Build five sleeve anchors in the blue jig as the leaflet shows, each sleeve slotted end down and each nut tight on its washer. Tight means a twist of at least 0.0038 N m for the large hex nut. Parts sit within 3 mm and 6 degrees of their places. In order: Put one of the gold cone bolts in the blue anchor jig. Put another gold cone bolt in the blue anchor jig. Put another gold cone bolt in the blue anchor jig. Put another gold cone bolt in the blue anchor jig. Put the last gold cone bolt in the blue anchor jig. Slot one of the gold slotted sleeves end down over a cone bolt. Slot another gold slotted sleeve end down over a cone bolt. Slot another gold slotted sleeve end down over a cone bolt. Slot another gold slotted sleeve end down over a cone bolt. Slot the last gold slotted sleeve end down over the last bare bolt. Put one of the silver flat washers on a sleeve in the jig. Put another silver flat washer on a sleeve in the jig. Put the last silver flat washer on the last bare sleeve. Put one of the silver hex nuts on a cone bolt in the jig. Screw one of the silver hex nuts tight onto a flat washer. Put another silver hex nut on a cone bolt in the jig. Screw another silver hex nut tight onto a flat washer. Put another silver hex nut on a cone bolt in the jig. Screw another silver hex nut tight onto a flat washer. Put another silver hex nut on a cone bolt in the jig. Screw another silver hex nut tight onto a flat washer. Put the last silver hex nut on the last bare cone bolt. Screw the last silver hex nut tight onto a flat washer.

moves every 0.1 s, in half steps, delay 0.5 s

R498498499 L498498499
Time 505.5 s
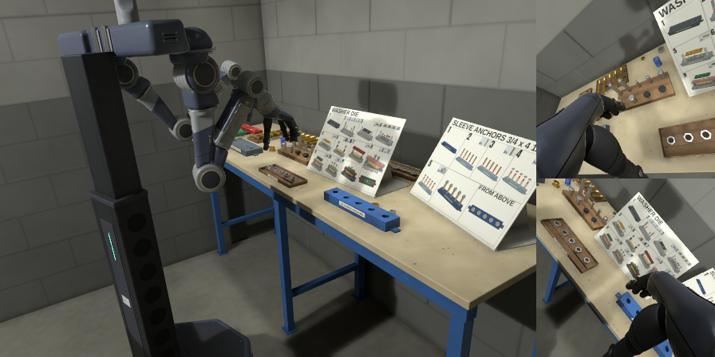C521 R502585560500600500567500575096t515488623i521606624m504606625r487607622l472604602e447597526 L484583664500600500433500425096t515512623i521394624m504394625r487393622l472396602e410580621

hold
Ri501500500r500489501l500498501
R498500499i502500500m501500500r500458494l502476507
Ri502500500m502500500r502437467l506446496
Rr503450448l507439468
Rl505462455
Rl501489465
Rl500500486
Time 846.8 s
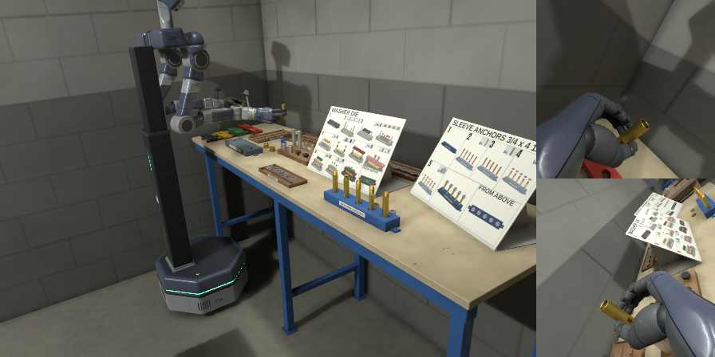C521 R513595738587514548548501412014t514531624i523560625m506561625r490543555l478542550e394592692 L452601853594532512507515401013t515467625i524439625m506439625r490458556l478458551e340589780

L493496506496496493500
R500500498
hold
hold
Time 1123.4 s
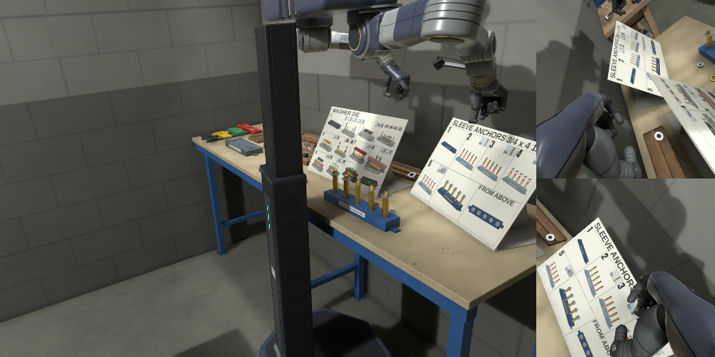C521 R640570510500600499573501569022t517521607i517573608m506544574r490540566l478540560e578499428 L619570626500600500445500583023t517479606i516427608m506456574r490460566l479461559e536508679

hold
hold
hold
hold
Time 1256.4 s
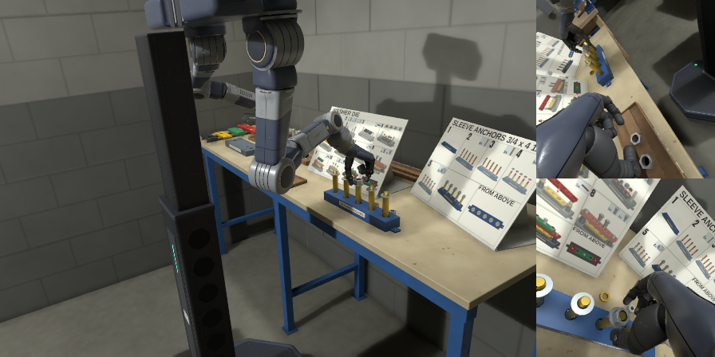C521 R566619546501600499594500534026t515518625i515575625m506543574r490541564l479539558e497581473 L500623636500600500452500588019t517477607i517429608m506457574r490460566l479461559e430541627

R496500499502406500500r500500501
R498498500502402501500
R501498498500400502500
R501496498500400502500
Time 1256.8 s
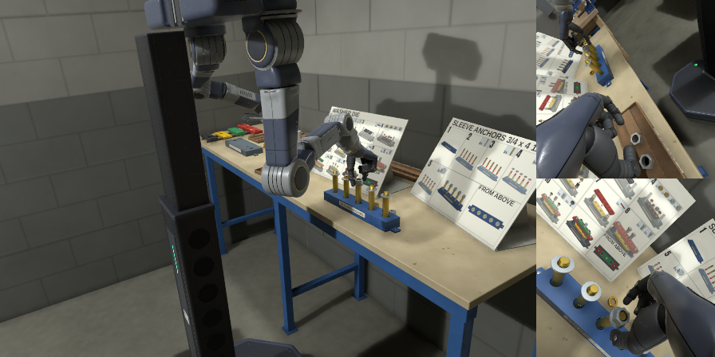C521 R566619546500600499571501570026t515518625i515575625m506543574r490541565l479539559e504581464 L501623636500600500452500588019t517477607i517429608m506457574r490460566l479461559e430541627

R500496498500400502500
R496498499502400501500
R496498499502400501500
R498498499500400502500
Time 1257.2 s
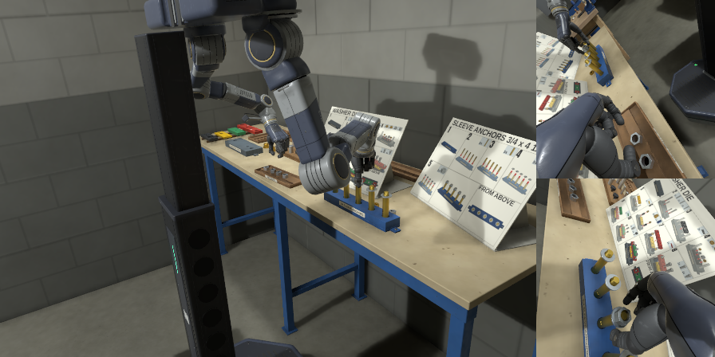C521 R566619546501600499506501600026t515518625i515575625m506543574r490541566l479539559e526575453 L500623636500600500452500588019t517477607i517429608m506457574r490460566l479461559e431541627

R498496499500400502500
R498498499500402500500
R499498496500406500500t500504500i500497500
R499498496498416500500r500500499e516458585
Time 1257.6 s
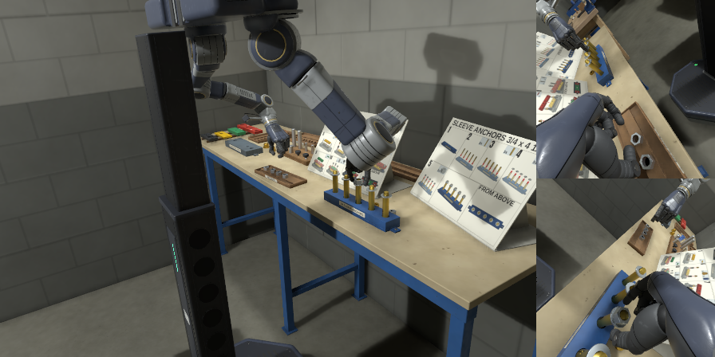C521 R566619546501600500435501576026t515518625i515575625m506543574r490541566l479539559e551562457 L501623636500600500452500588019t517477607i517429608m506457574r490460566l479461559e430541627

R497498497500430500500t500508499i500493499m500500498r500500498l500501498
R499498496500458500500t500501500i500499500m499500500r500499500l500501500
Rt500505499i500496499m500500499r500499500
Rt500498500i500501500m500500501r500500501l500500501
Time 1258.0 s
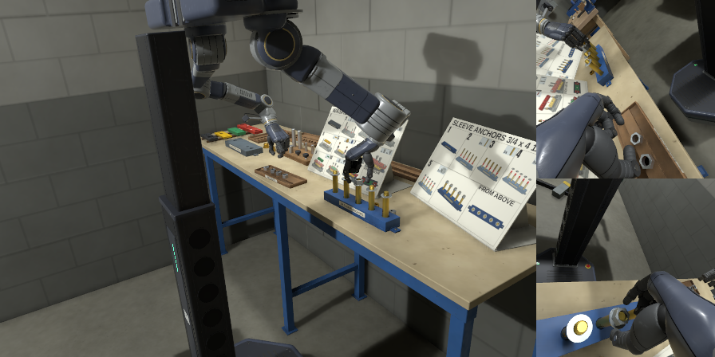C521 R566619546501600500401501510026t515518625i515575625m506543574r490541566l479539559e563552476 L501623636500600500452500588019t517477607i517429608m506457574r490460566l479461559e430541627

R499500496500500500500
Ri500502501
hold
R499500496500494500500
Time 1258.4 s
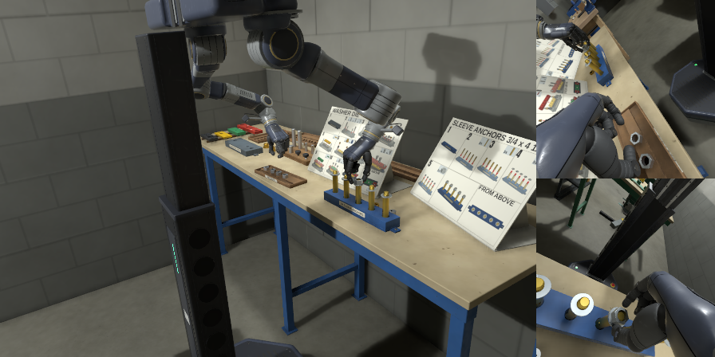C521 R565618546500600500405500468017t515524624i515570625m506543573r490540566l479539559e565546490 L500623636500600500452500588019t517477607i517429608m506457574r490460566l479461559e430541627

R499500496500490500500t500504500i500497500
Ri500495500
Rt500504500
Rt500504500i500495500
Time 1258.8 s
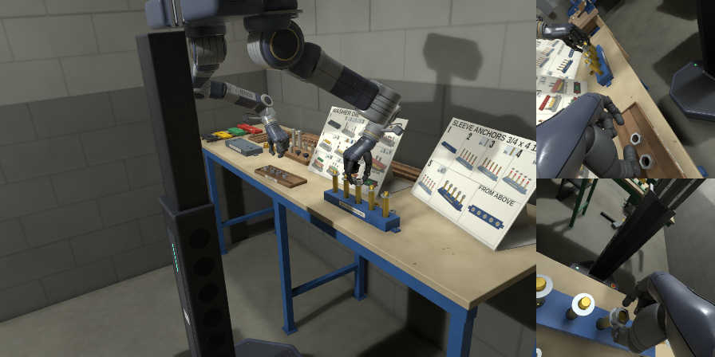C521 R566618546500600500405500468019t515523624i515571625m506543574r490540566l479539559e565546491 L500623636500600500452500588019t517477607i517429608m506457574r490460566l479461559e430541627

Ri500495500
R499498496500498500500t500503500i500495500
Rt500499500
Rt500505499i500495498
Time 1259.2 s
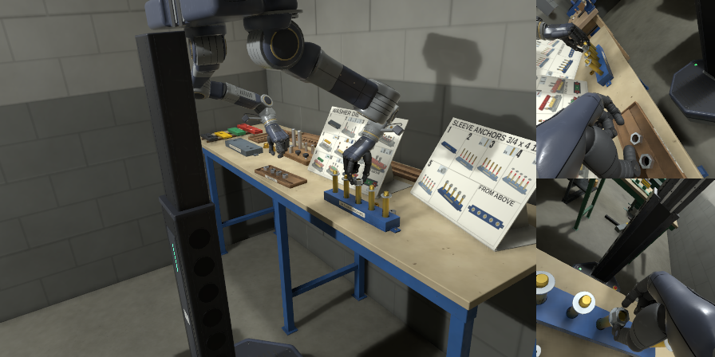C521 R565619546500600500407500464015t515526624i516568626m506543574r490540566l479539559e564546492 L500623636500600500452500588019t517477607i517429608m506457574r490460566l479461559e430541627

Rt500511497i501490496m500500497r500500497l500500498
Rt501515496i502487496l501500497
R498498499502502500500m500500497r500500497
R498500499502514500500m500500497r500500497l501501498
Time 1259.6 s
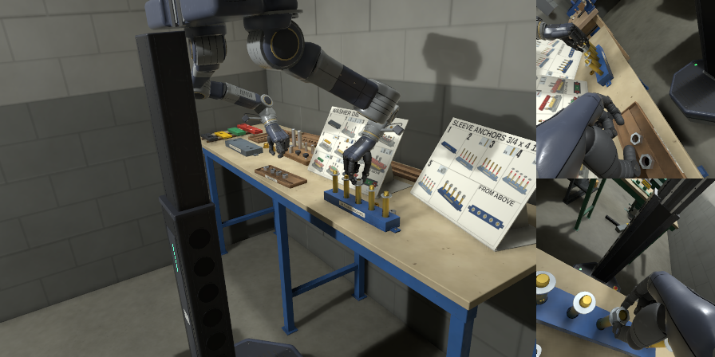C521 R566618546500600500407500463011t515527624i516564626m506543574r490540566l479539559e564545492 L500623636500600500452500588019t517477607i517429608m506457574r490460566l479461559e430541627

R499502496500528500500i502487496m500500497r500500497l500500498
R499502496500544500500t502514496m500500497r500500497l500500498
R500502498500558500500m500500497r500500497l500500498e499518451
R500502498500564500500
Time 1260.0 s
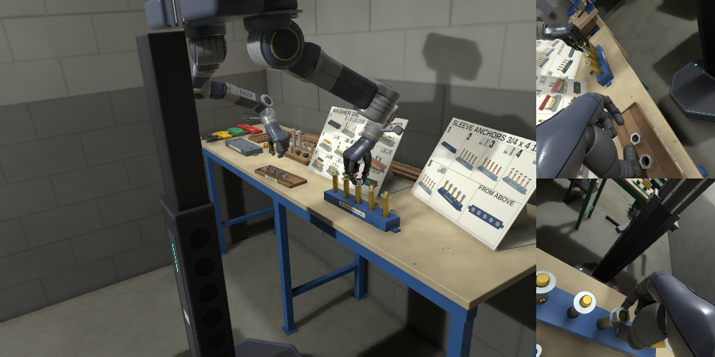C521 R566619546500600500407500463009t515529624i516563625m506543571r490540563l479539557e564546492 L500623636500600500452500588019t517477607i517429608m506457574r490460566l479461559e430541627

R500502498500564500500m500500497r500501497l500501498
R500500498502564500500
R500502498501564498500e479528437
R500502498500564498500t504514496m500501498r500501499l500501499
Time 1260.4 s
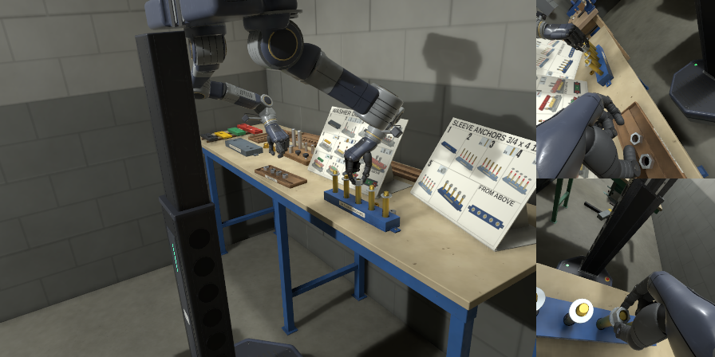C521 R566619546500600500401500488009t514529624i516562625m507544568r490540560l479540555e564548487 L500623636500600500452500588019t517477607i517429608m506457574r490460566l479461559e430541627

R499500496500562500500
R501500498502550500500
R500502498502536500500r499501499
R500500498500518500500
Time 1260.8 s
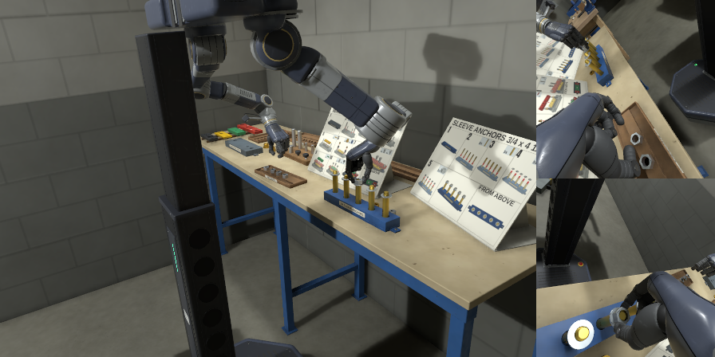C521 R566619546500600500407500537009t514529624i516563625m507544564r490541557l479541552e562554474 L500623636500600500452500588019t517477607i517429608m506457574r490460566l479461559e430541627

R500500498500506500500
hold
hold
Rt502516495i502485495r500501500
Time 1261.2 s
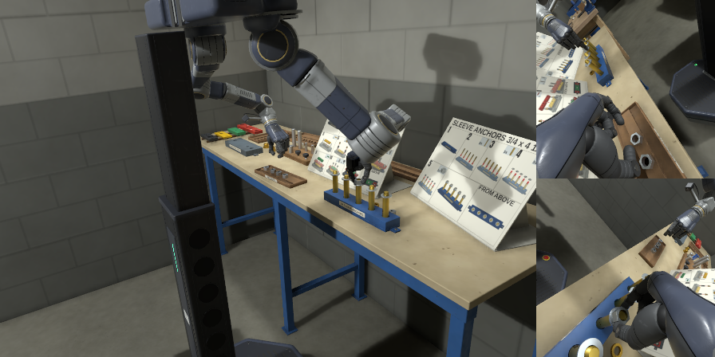C521 R566619546501600500430500571009t516529624i516563625m507545563r490542556l478542551e555560462 L500623636500600500452500588019t517477607i517429608m506457574r490460566l479461559e430541627

Rt503521493i503481493
R499504496500512500500t503522493i503480492
R499506496500528500500i503479492e483510481
R499506496500542498500t503522493
R499506496500554498500
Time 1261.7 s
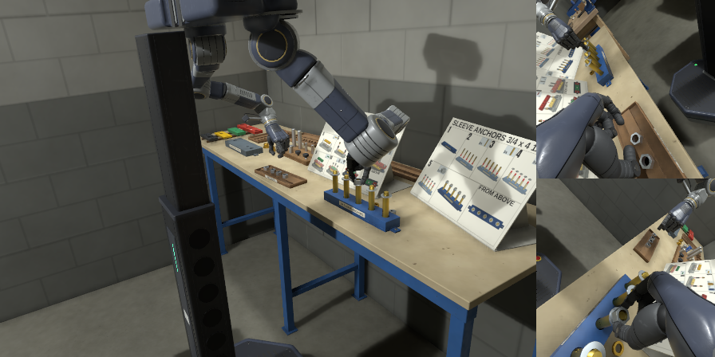C521 R566619546500600500434500575009t516529624i516563625m507545563r490542556l478542551e553561460 L500623636500600500452500588019t517477607i517429608m506457574r490460566l479461559e430541627

R500506498500560500500t504523492
R501506498500560500500
R501506496500548500500
R501506496500536500500t507522492
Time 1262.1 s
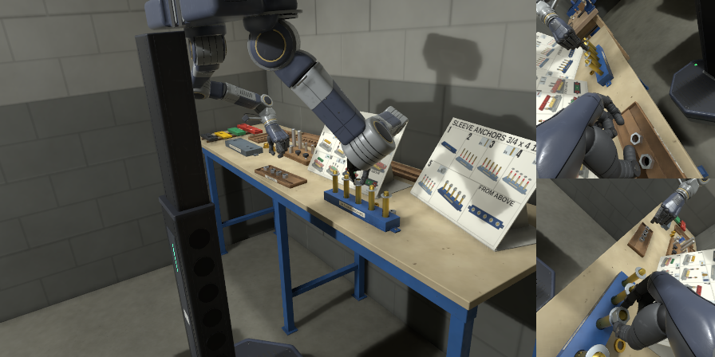C521 R566619546501600500449500586009t515529624i517562625m507545563r490543556l478542551e549564456 L500623636500600500452500588019t517477607i517429608m506457574r490460566l479461559e430541627

R500506498500520500500
hold
hold
hold
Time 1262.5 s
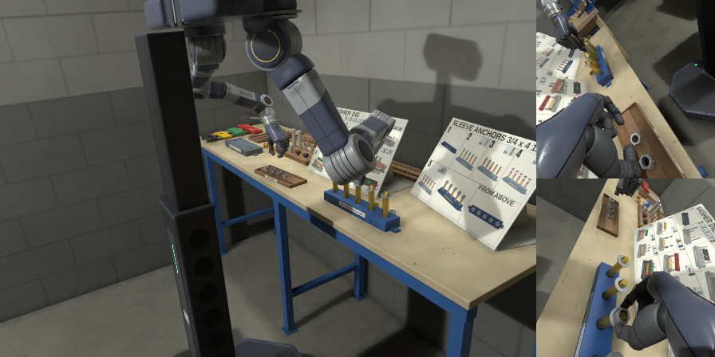C521 R566619546500600500485500599009t513530624i517562625m507545563r490543556l478542551e540569452 L500623636500600500452500588019t517477607i517429608m506457574r490460566l479461559e430541627

Lt500500501i499499502
Lt501505508i498492510
Lt501517516i498479516
Lt501528515i499473513
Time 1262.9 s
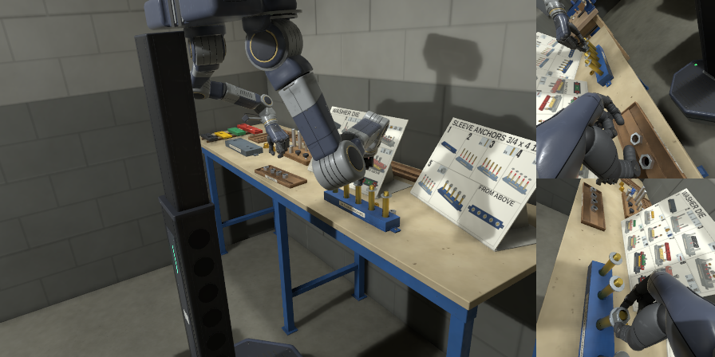C521 R566619546500600500497500600009t514529624i517562625m507545563r490543556l478542551e534572452 L500623636500600500452500588019t517477607i517429608m506457574r490460566l479461559e431541627

Lt499527508i500479506
Lt498518501i501490501
Lt498508499i501494499
hold
Rt506522493
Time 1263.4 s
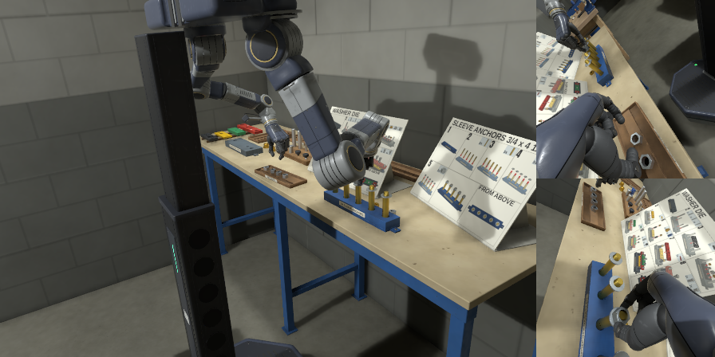C521 R566619546500600500497500600009t515529624i517562625m507545563r490543556l478542551e534572452 L500623636500600500452500588038t518488620i514413622m506457574r490460566l479461559e430541627

R499504496 L500498500500498500500i500499500
R499500496 L499500502500496500500
Rt503512497i501490497 L497502507500492500500t500498501i500502501
R500500498t499500500i501500500 L496502509500488500500
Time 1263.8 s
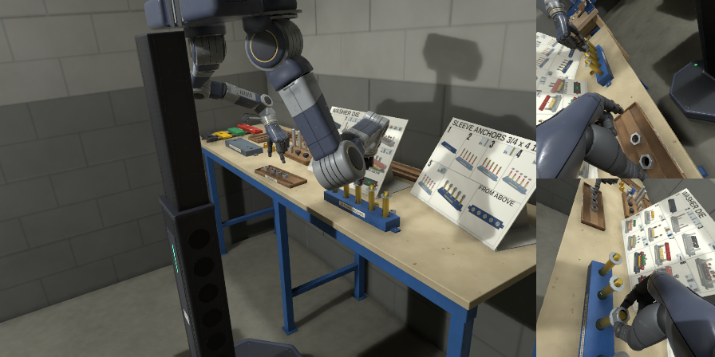C521 R566619546500600500497500600009t515529624i517562625m507545563r490543556l478542551e534572452 L500623636500600500452500588069t516511623i515397625m506457574r490460566l479461559e430541627

R500498498t499499500i500501500 L493500514500484500500t500497501i500503501
R499492496t499498500i500503500e510494498 L492502518500480500500
R499484496t500497500i500503500 L492502520502478500500t500497501i500502501
R500474498t500493500i500508500m500499503r500499502l500499501 L492502520502478500500t500493502i500506502m500500499r500500499l500500499
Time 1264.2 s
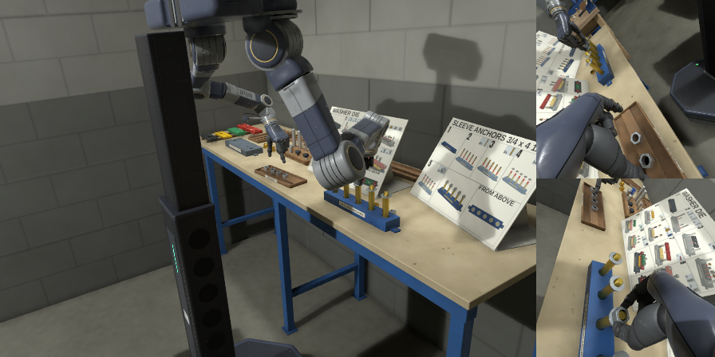C521 R566619546500600500497500600009t517529624i517562625m507545563r490543556l478542551e534572452 L500623637500600500450500586071t516512623i515395624m506457574r490460566l479461559e430542627

R501468494i499507500m500499506r500500504l500498504 L492502520500478500500t499497500i499502500m500500501r500500501l500500501
R505462485r500499504l500499503 L492504520500476500500t499496501i499503501m500500499r500500499l500500499
R512462473i499502500m500500506r500497504l501498503 L494504520500478500500t500501499i500497499m500500501r500500501l500500501e491500496
R519464459i499501500m500500506r500498504l501498503 L494502520502478500500t500498499i500498498
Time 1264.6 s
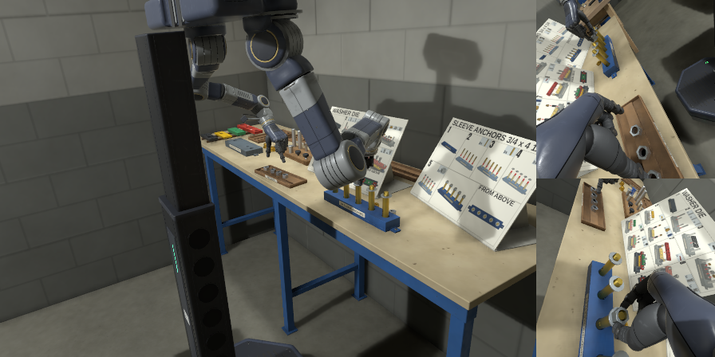C521 R566618546500600500497500600012t516527624i517564625m507545563r490543556l478542551e535571451 L499624640500600500440500580066t516509624i516399625m506457574r490460566l479461559e428542626

R526470443500498500500r500498504 L492502520502476500500i500500499
R530478425500494500500r500500502 L492502518500478500500t500497500i500503500
R527488412500490500500r500500502l501500501e488482456 L494502518500478500500t500495500i500505500
R523496404498486500500 L494502520500478500500
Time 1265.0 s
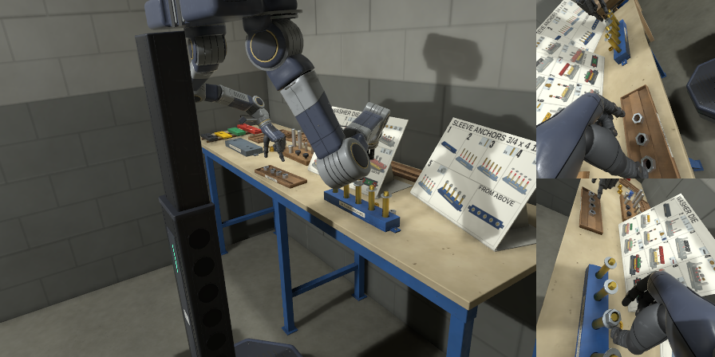C521 R567611545500600500497500600022t516521624i516572625m507543568r490542560l478540554e536570450 L498625645500600500427500568058t515504625i515405627m506457574r490460566l479461559e426543624

R522498400498482500500l500501501 L493504522502478500500t500496500i500504500
R519500399500482500500r500501501 L493504522502478500500t500499500i500501500
R519502395500480500500l500501501 L493502522500476500500t500494500i500506500m500500498r500499498l500500498
R518502393499480502500 L492502520500476500500t499500500i500501500m500499500r499500500l501500500
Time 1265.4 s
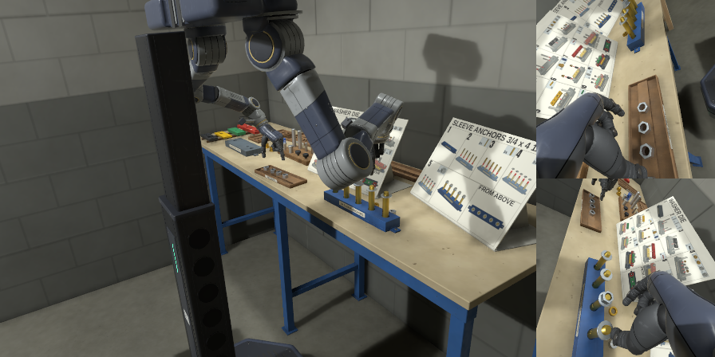C521 R572605533501600500495500600023t516520624i515573625m507543574r490539564l479538557e535568443 L497626650500600500416500555057t515502624i515404625m506457574r490460566l479461560e423544622

R519502397499482502500l500500501e498472464 L492504520502478500500t500495500i500505500m500500499r500500499l500500499e493498497
R521506405498484500500 L492504520502478500500t500498500m500500501r500500501l500500501
R523510413498486500500 L492502520500478500500t500496500i500504500
R525514422500490500500 L492504520500478498500t500497500i500503500
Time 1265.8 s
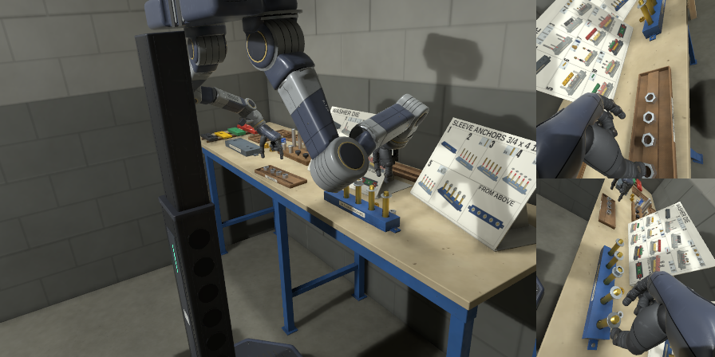C521 R577604511501600500483500599023t516520624i515573625m507543574r490540565l479539558e530565433 L496627655500600500408499539049t515497625i515409626m506457574r490460566l479461560e422545621

R527518432 L492504520500480500500t500497500i500504500
R529520440498498500500 L492502518500482500500t500497500
R527520449e519482492 L493502514502486500500t500497500i500503500
R523518456 L496502507502490500500t500499500i500502500
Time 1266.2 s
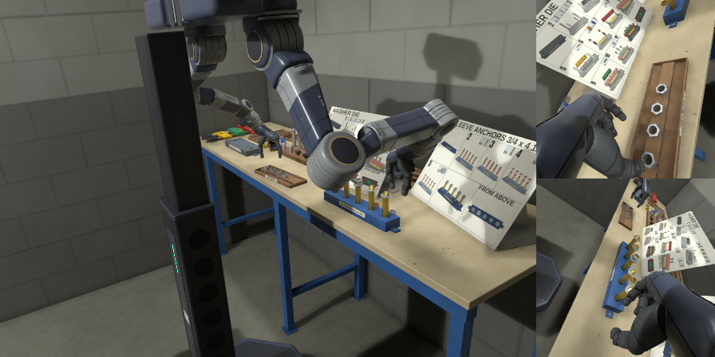C521 R581605489501600500469500595023t516520624i515573625m507543574r490541566l479539559e528560426 L494628661499600500403499522043t515493625i515414626m506456574r490460566l479461559e421545620

R517514465 L499500502t500494499i500507499m500500497r500500498l500500498
R511508477 L498498500500498500500t500499500i500502500m500499500r499500500l501500500
R505504486 Li500498500m500500501r500500501
Lt500501500r500500501l500500501
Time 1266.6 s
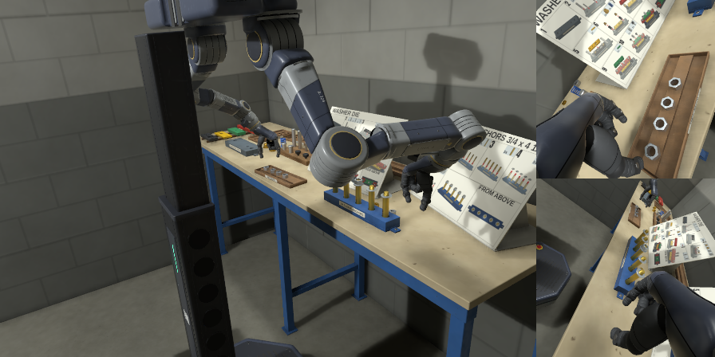C521 R587609473500600500465500594023t516520624i515573625m507543574r490541566l478539560e529557423 L493629665500600500400500507037t515490625i515418626m506457574r490460566l479461560e420546619

R500500498
hold
hold
L495504497i500501500
